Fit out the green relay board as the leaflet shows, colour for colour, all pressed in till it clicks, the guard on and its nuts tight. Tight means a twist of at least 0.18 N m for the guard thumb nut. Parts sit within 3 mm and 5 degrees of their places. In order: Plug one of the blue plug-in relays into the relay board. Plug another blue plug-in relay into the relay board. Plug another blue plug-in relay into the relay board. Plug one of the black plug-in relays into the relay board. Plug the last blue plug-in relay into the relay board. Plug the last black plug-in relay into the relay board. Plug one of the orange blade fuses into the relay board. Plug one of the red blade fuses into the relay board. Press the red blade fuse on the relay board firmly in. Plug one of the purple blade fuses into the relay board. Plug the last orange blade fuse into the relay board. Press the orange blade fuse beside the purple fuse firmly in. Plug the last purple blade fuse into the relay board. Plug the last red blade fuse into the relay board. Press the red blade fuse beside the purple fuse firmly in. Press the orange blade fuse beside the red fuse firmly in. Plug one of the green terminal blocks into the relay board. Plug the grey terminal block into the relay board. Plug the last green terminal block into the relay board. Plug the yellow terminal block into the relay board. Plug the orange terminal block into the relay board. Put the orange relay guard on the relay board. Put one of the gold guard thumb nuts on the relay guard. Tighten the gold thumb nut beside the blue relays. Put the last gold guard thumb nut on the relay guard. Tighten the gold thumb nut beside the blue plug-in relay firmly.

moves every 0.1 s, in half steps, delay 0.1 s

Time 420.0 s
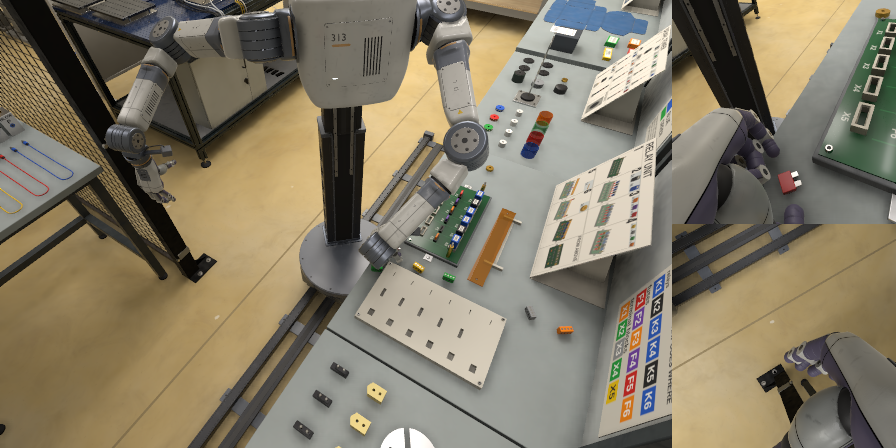C551 R364702461513571569488570430096t515488623i521606624m504606625r487607622l472604602e381617516 L540727411545589511522500403029t516483608i516423608m506456574r490460566l479461560e572637419

L500508500t500495499i500505500
L500504500i501504500
hold
hold
Li500502499
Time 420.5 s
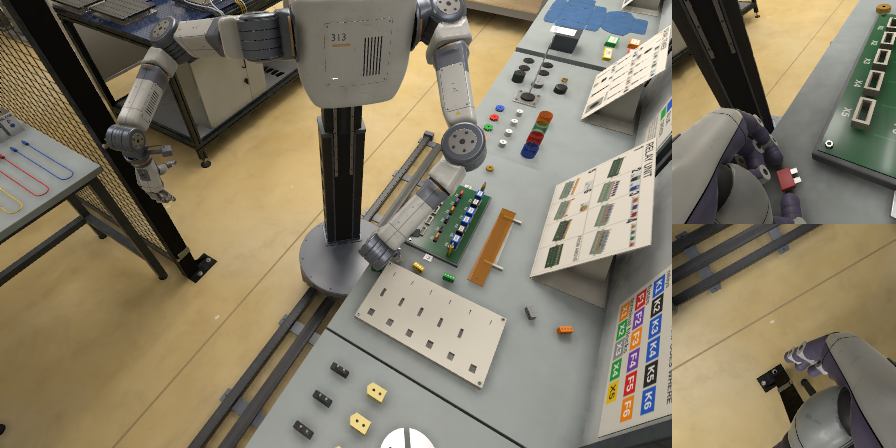C551 R364702462513571569488570430096t515488623i521606624m504606625r487607622l472604602e381617516 L540728411545589510522500403017t518477606i518432608m506456574r490460566l479461560e571638419

Lt499497499i500504498m500500498r500500498l500500499
Lt500495499i501506498m500500497r500500497l500500497
Lt500495499m500500497l501500497
Lt500496499i501504499m500500497r500500497l501499497
L500500500t500497500i500503500m500500497r500500497l501499497
Lt500497500i500503500m500500497r500500497
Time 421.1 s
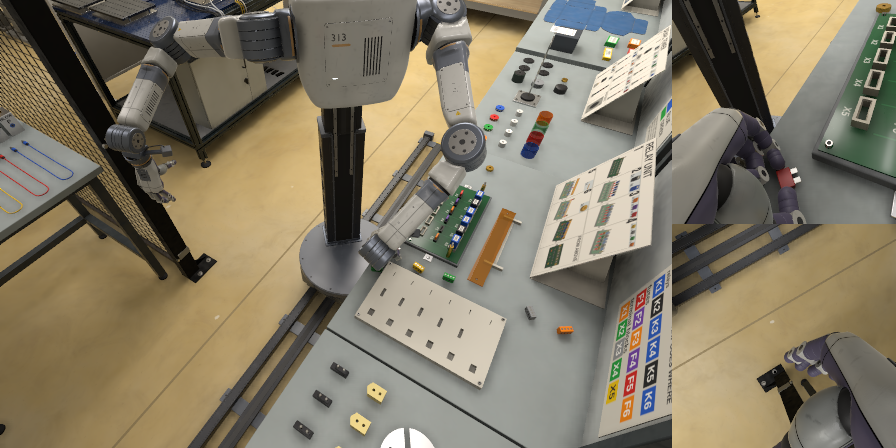C551 R364702462513571569488570430096t515488623i521606624m504606625r487607622l472604602e381617516 L540729411545589510522500403008t518471605i519439606m506456570r491460562l479460556e571638419

Lm500500497r500500497l500500498
Lt500499500i500502500m500500497l500500498
L500500500i500502500m500499498r499499499l499499499
L500498500m500499500r499498500l500499500
Lm500500502l500500501
